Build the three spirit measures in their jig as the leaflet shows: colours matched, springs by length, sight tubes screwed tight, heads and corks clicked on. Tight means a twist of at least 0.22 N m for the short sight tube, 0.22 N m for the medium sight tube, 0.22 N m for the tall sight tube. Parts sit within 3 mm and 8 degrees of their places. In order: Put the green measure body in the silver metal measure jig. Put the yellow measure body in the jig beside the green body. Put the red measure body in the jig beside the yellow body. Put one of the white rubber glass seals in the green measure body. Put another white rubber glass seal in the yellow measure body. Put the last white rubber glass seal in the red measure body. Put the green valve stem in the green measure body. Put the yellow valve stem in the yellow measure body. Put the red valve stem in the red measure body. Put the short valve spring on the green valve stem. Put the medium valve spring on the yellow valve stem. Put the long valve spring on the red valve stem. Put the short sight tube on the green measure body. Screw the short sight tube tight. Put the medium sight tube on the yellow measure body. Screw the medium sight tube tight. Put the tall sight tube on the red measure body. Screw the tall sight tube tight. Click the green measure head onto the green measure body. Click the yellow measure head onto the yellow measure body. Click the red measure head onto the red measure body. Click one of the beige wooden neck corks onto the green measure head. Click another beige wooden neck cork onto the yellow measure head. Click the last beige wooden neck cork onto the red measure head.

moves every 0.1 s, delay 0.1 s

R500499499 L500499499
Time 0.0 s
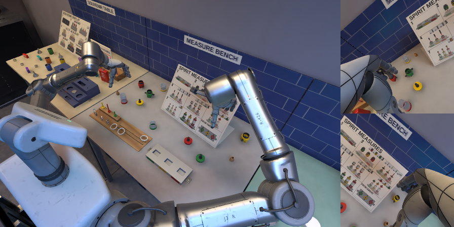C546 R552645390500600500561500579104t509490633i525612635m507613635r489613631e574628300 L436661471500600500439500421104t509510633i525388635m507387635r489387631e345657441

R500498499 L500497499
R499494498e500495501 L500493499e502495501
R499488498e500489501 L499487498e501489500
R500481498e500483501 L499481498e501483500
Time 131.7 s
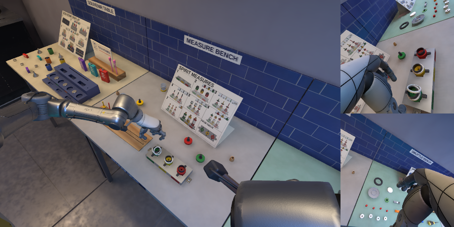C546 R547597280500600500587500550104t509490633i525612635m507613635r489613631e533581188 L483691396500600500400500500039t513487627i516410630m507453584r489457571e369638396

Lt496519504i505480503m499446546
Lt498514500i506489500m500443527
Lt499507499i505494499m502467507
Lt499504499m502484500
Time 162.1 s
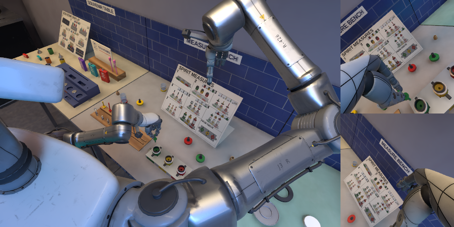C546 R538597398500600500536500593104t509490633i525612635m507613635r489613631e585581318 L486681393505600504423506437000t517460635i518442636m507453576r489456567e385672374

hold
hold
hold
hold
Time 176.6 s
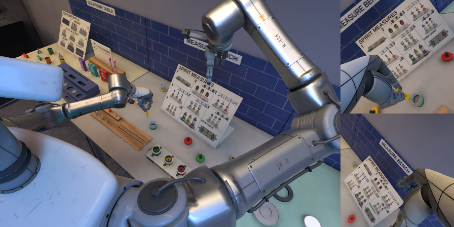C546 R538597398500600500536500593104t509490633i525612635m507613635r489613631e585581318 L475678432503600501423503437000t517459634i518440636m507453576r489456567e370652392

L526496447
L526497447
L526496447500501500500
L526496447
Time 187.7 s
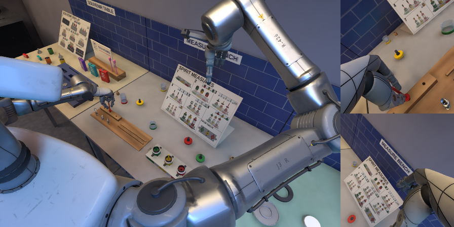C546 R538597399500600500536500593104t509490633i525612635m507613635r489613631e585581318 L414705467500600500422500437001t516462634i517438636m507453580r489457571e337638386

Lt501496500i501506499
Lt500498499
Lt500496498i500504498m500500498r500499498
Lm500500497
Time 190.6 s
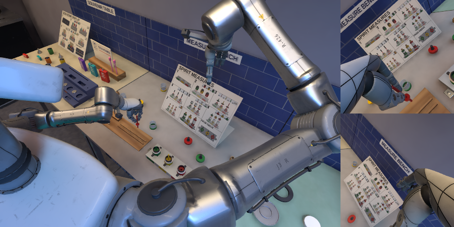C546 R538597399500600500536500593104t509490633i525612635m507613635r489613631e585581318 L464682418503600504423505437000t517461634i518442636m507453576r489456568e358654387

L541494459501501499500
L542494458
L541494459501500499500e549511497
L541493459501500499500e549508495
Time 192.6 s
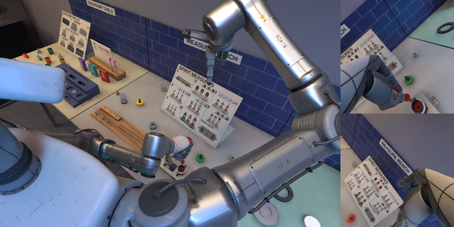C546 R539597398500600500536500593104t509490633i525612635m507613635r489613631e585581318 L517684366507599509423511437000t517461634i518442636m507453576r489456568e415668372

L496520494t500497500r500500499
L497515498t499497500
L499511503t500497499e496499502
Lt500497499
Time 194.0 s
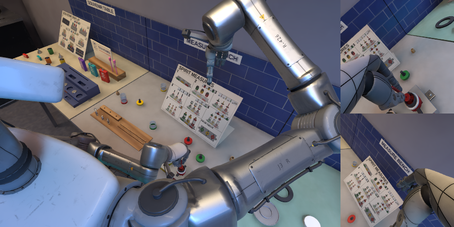C546 R538597398500600500536500593104t509490633i525612635m507613635r489613631e585581318 L515694366508599511423514438000t517461634i518442636m507453576r489456567e410671371

Lt499497499
L499501501t499497499
L500504502t499497500
L500506502t499497500
L499505500t499496499
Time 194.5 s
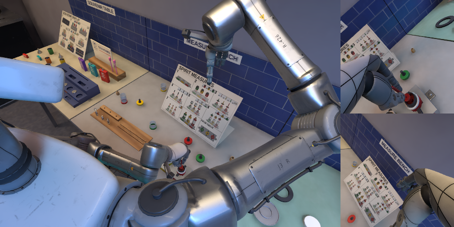C546 R538597398500600500536500593104t509490633i525612635m507613635r489613631e585581318 L516695366508599511423514438000t517461634i518442636m507453576r489456567e410671371

L498503499t499496499
Lt499497499
Lt499497499
Lt499497499
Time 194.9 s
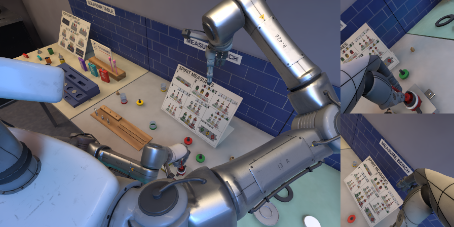C546 R538597398500600500536500593104t509490633i525612635m507613635r489613631e585581318 L516697366508599511423514438000t517461635i518442636m507453576r489456567e409671370

Lt499497499
L499502499t499497499
L499506499t499497499
L499510499t499497499
L499510499t499497499
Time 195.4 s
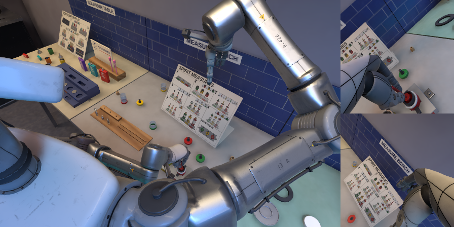C546 R538597398500600500536500593104t509490633i525612635m507613635r489613631e585581318 L516698366508599511423514438000t517461634i518442636m507453576r489456567e409672370

L498507500t499496499
L498503500t499496499
Lt499497499
L499499499t499497499
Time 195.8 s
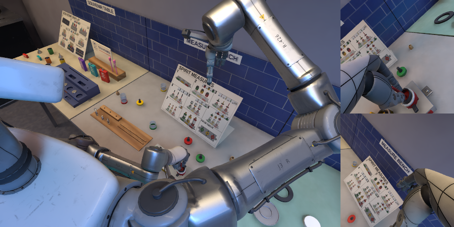C546 R538597398500600500536500593104t509490633i525612635m507613635r489613631e585581318 L516701366508599511423514438000t517461634i518442636m507453576r489456567e408673369

Lt499497499
Lt499498499i500502499
Lt500499500i500499500
Lt500501500
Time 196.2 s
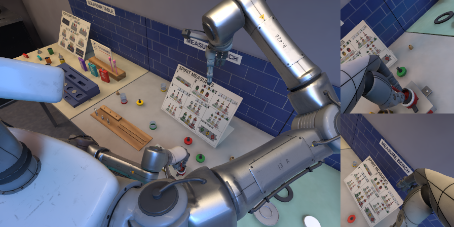C546 R538597398500600500536500593104t509490633i525612635m507613635r489613631e585581318 L516701366508599511423514438000t517461634i518442636m507453576r489456567e408673369

hold
Lt500502500i500499500
hold
Lt499505500i499495500
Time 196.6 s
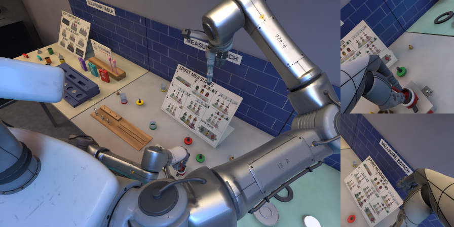C546 R538597398500600500536500593104t509490633i525612635m507613635r489613631e585581318 L516701366508599511423514438000t516462634i517440636m507453576r489456567e408673369

Lt499508500i499490500m500500502r500500502
Lt499509500i499489500r500500503
Lm500500502r500500504
Lt500502500m500500502
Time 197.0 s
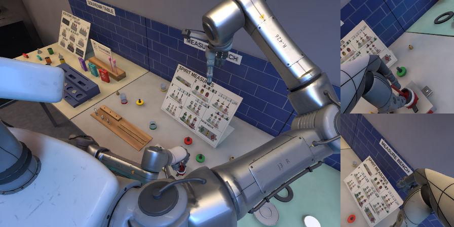C546 R538597398500600500536500593104t509490633i525612635m507613635r489613631e585581318 L516701366508599511423514438011t515470634i517432636m507453577r489456568e408673369

Lt500499500
Lm500500502
hold
L499493500
L499483500e505494507
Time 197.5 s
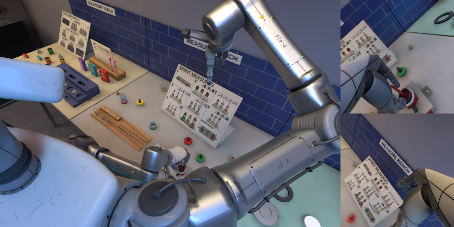C546 R538597398500600500536500593104t509490633i525612635m507613635r489613631e585581318 L516701366508599511423514438014t515471634i516428636m507453580r489456571e408673369

L499472499e509492509
L498464499e511491509
L490466506e503491511
L475475518500500501500e484492516
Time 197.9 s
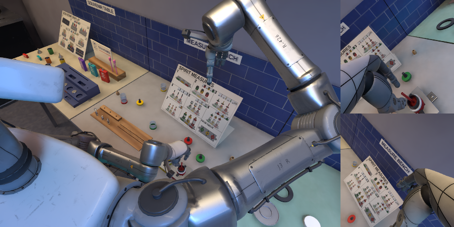C546 R538597398500600500536500593104t509490633i525612635m507613635r489613631e585581318 L516689366509599511423514438014t515471634i516428636m507453580r489456571e411670371

L462487528e466494518
L456495533499500501500e456495517
L455500534498500501500e452494515
L455502534e451491514
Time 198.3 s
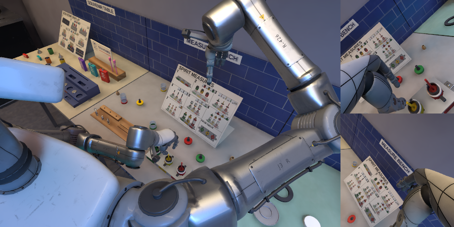C546 R538597399500600500536500593104t509490633i525612635m507613635r489613631e585581318 L501685378508599510423512438014t515471634i516428636m507453580r489456571e399668378

L455502533499500501500e450489512
L455502533499499502500e450487509
L455502534e450484507
L455502534498500501500
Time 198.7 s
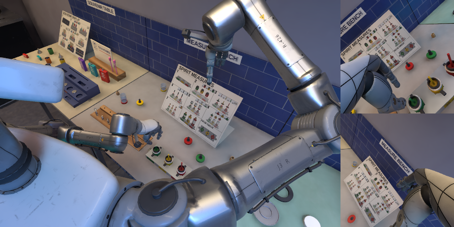C546 R538597398500600500536500593104t509490633i525612635m507613635r489613631e585581318 L483686392506599509423510437014t515471634i516428636m507453580r489456571e378664383

L455502534
L455501534499500501500
L455502533499500501500
L455502533499500501500
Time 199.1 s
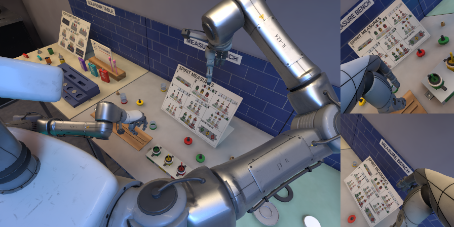C546 R538597399500600500536500593104t509490633i525612635m507613635r489613631e585581318 L465687407505600506422508437014t515471634i516428636m507453580r489456571e357656384

L455501533499500501500e460471500
L456501533499499501500e463470500
L456501534498499501500
L456502534
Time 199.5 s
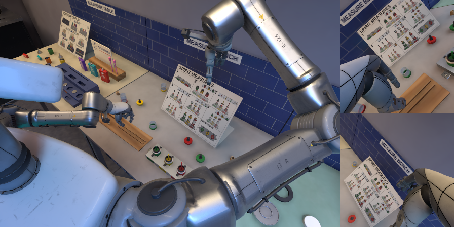C546 R538597398500600500536500593104t509490633i525612635m507613635r489613631e585581318 L447688421503600505423505437014t515471634i516428636m507453580r489456571e340645384

L456501533499500501500
L456502533499500501500
L456502533499500501500
L456502533499500501500
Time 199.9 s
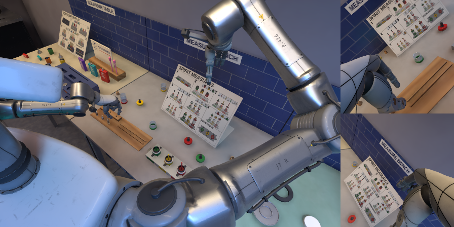C546 R538597399500600500536500593104t509490633i525612635m507613635r489613631e585581318 L429689435502600502422503437014t515471634i516428636m507453580r489456571e328633382

L455501533499500501500
L456501533499500501500
L460506530499499501500
L469515524
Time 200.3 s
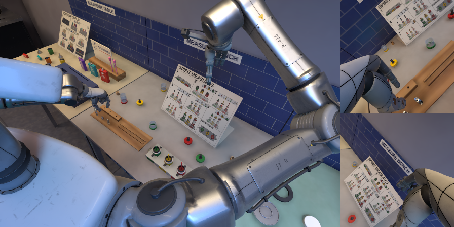C546 R538597399500600500536500593104t509490633i525612635m507613635r489613631e585581318 L410690450501600500422501437014t515471634i516428636m507453580r489456571e321621382

L479522515
L491523506
L498518500
hold
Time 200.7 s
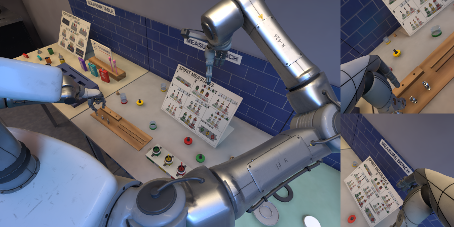C546 R538597399500600500536500593104t509490633i525612635m507613635r489613631e585581318 L403699455501600500423500437014t515471634i516428636m507453580r489456571e322621382

hold
hold
hold
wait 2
L502499498
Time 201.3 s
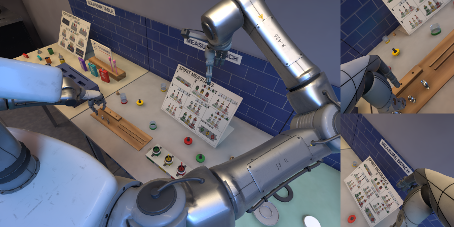C546 R538597399500600500536500593104t509490633i525612635m507613635r489613631e585581318 L403700455500600500423500437014t515471634i516428636m507453580r489456571e322623381

hold
hold
hold
L500507498
L500516498
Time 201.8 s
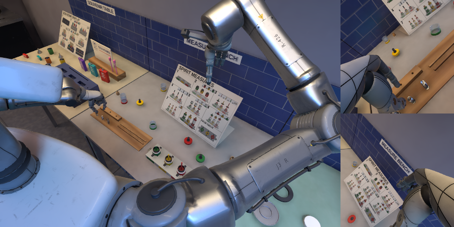C546 R538597399500600500536500593104t509490633i525612635m507613635r489613631e585581318 L404700455500600500423500437014t515471634i516428636m507453580r489456571e322623381

L501522498
L501522498
L500520498
L501516498
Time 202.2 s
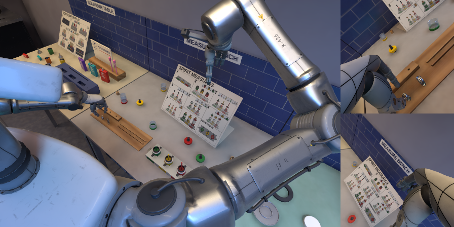C546 R538597399500600500536500593104t509490633i525612635m507613635r489613631e585581318 L404708455500600500423500437014t515471634i516428636m507453580r489456571e324628381

L500508499
hold
hold
hold
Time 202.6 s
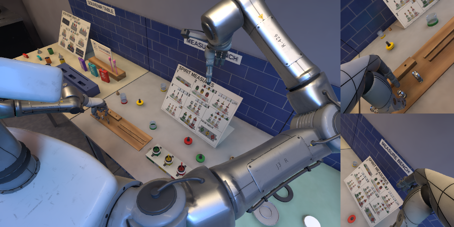C546 R538597399500600500536500593104t509490633i525612635m507613635r489613631e585581318 L404713455500600500423500437014t515471634i516428636m507453580r489456571e325631381

Lt500497500i500506499
Lt501495500i501507499
hold
Lt500496500i500504500
Lt501496500i500503500
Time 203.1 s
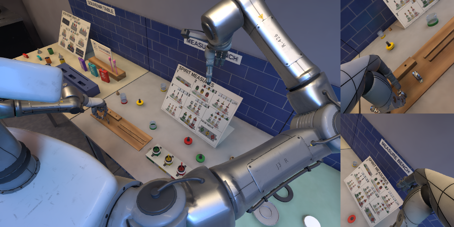C546 R538597399500600500536500593104t509490633i525612635m507613635r489613631e585581318 L404713455500600500423500437006t516466634i517435635m507453580r489456571e325631381

Lt501496500i500504500
Lt501496500i501504500
Lt500499500i500501500
Lt500497499i500502499m500500498r500500499
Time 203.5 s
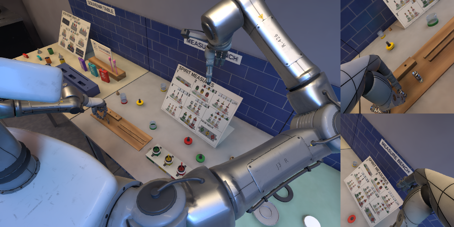C546 R538597399500600500536500593104t509490633i525612635m507613635r489613631e585581318 L404713455500600500423500437002t516463635i517437636m507453580r489456571e325631381

Lm500500497r500500498
Lt500495499i500504499r500500497
Lm500500498
L501496499
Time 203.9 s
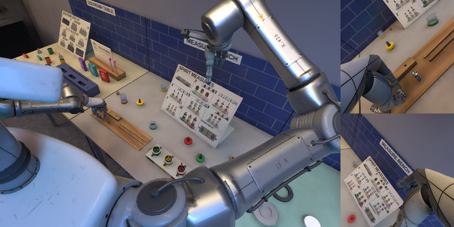C546 R538597399500600500536500593104t509490633i525612635m507613635r489613631e585581318 L404713455500600500423500437001t516463634i517438635m507453577r489456568e325631381

L501489499
L500484499
L500484499e499487506
L500488498e500490505
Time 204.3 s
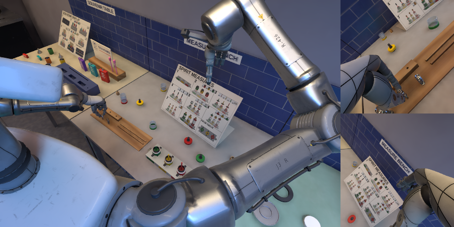C546 R538597399500600500536500593104t509490633i525612635m507613635r489613631e585581318 L404709455500600500423500437001t516463635i517438636m507453577r489456568e325629381

Le501496503
L500498498
hold
hold
L504488496
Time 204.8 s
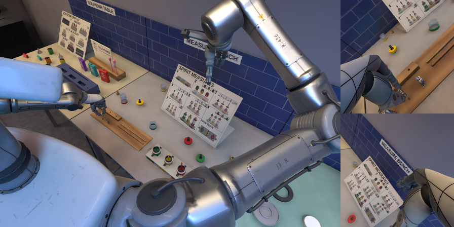C546 R538597399500600500536500593104t509490633i525612635m507613635r489613631e585581318 L404707455500600500423500437001t516463635i517438636m507453577r489456568e324627381

L509479492
L522477483
L535482474499500500500
L543487468
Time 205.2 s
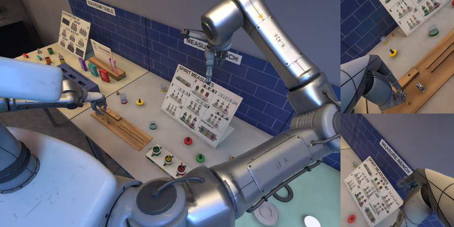C546 R538597399500600500536500593104t509490633i525612635m507613635r489613631e585581318 L408701452500600500423500436001t516463635i517438636m507453577r489456568e323625381

L545490467499501500500
L545491467499501499500
L545491467
L545491466
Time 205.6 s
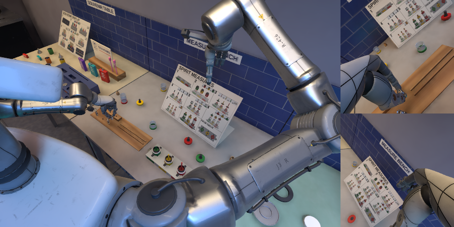C546 R538597399500600500536500593104t509490633i525612635m507613635r489613631e585581318 L426696439501600499422500437001t516463635i517438636m507453577r489456568e328633382

L545490466
L545490466499500499500
L545491466
L545491466
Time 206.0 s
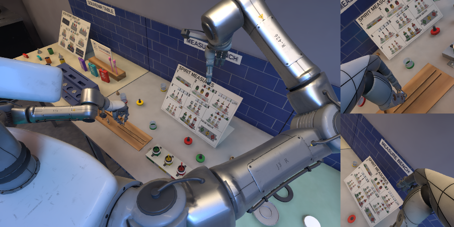C546 R538597399500600500536500593104t509490633i525612635m507613635r489613631e585581318 L444693425502600498422500437001t516463635i517438636m507453577r489456568e338642384

L545491466e539518510
L545490466499501499500
L544490467
L544491467
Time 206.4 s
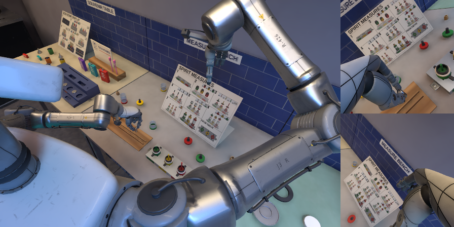C546 R538597399500600500536500593104t509490633i525612635m507613635r489613631e585581318 L463689411502600497422500437001t516463635i517438636m507453577r489456568e354651387

L544492467
L541497469
L535504473
L521513483500500499500
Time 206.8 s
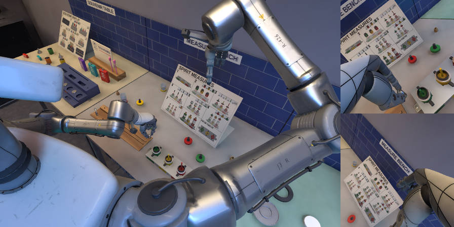C546 R538597398500600500536500593104t509490633i525612635m507613635r489613631e585581318 L481687398502600497422500437001t516463635i517438636m507453577r489456568e373658388

L507518493e505507494
L499514498
hold
hold
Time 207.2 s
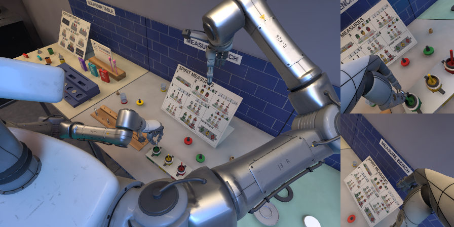C546 R538597398500600500536500593104t509490633i525612635m507613635r489613631e585581318 L487692393503600497422500437001t516463635i517438636m507453577r489456568e378661386

hold
hold
hold
L498499500
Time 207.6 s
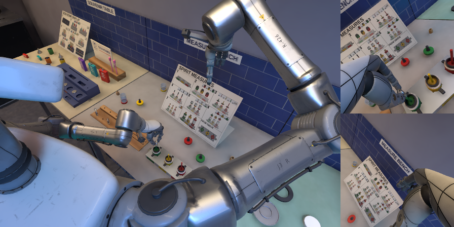C546 R538597398500600500536500593104t509490633i525612635m507613635r489613631e585581318 L487693393503600497422501437001t516463635i517438636m507453577r489456568e378661386

L497500500
hold
Lt500497499i501504499m500500499
L499499499
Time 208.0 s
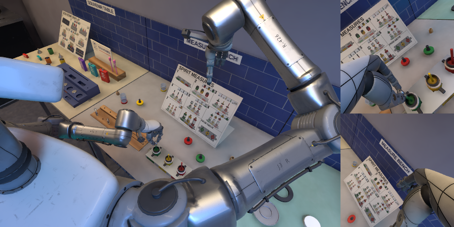C546 R538597398500600500536500593104t509490633i525612635m507613635r489613631e585581318 L486693394503600497422501437001t516463635i517438636m507453577r489456568e378661386

hold
L499499498
L499500497499500501500
L499502497
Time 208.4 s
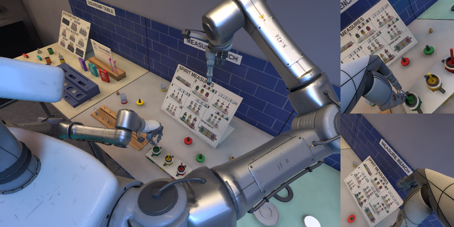C546 R538597398500600500536500593104t509490633i525612635m507613635r489613631e585581318 L486693394503600497422501437002t516463635i518438636m507452576r489456568e378661386

L499503499
L499504501
L500505502
L500507501
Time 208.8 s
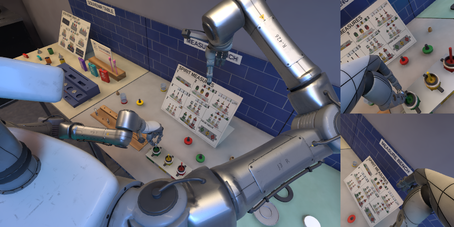C546 R538597398500600500536500593104t509490633i525612635m507613635r489613631e585581318 L486694393502600496422499437002t516463635i518438636m507452576r489456568e378661385

L499512499
L498516498
L498517499
L499513500
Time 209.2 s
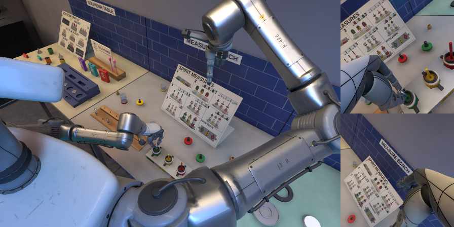C546 R538597398500600500536500593104t509490633i525612635m507613635r489613631e585581318 L486699393502600496422499437002t516463635i518438636m507452576r489456568e378663383

L499506499
hold
hold
hold
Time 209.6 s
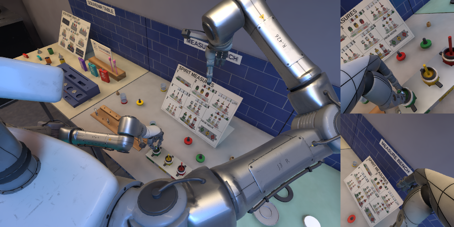C546 R538597398500600500536500593104t509490633i525612635m507613635r489613631e585581318 L486702393502600496422499437002t516463635i518438636m507453576r489456568e377665382

Lt500498500i500501500
Lt500501500i500501500
Li500499500
hold
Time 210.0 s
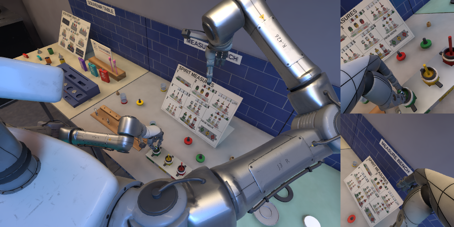C546 R538597398500600500536500593104t509490633i525612635m507613635r489613631e585581318 L486702393502600496422499437003t516464635i517438636m507453576r489456568e377665382

Lt500501500i500498500
hold
Lt499505500i499495500
Lt499507500i499492500m500500502r500500502
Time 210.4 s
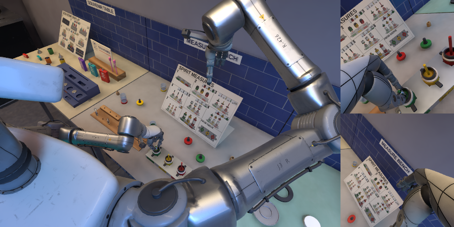C546 R538597398500600500536500593104t509490633i525612635m507613635r489613631e585581318 L486703393502600496422499437005t516465635i517436636m507453576r489456568e377665382

Lt499505500
Lm499500502r500500503
Lm499500502
hold
Lm500500502
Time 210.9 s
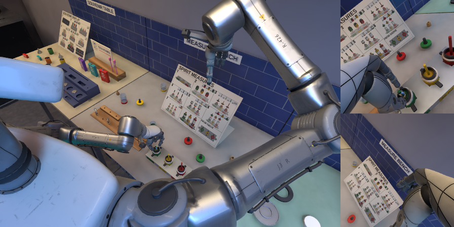C546 R538597398500600500536500593104t509490633i525612635m507613635r489613631e585581318 L486703393502600496422499437014t515471635i517428636m506453579r489456571e377665382

hold
L499493499
L499481500
L491472505
L478471514
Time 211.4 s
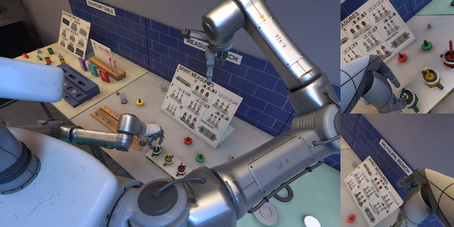C546 R538597398500600500536500593104t509490633i525612635m507613635r489613631e585581318 L486698394503600496422500437015t515471635i517428636m507453580r489456571e377664383

L465479523500500501500e468478514
L456489530e458476510
L452496533501500501500e454477504
L451499533e454478500
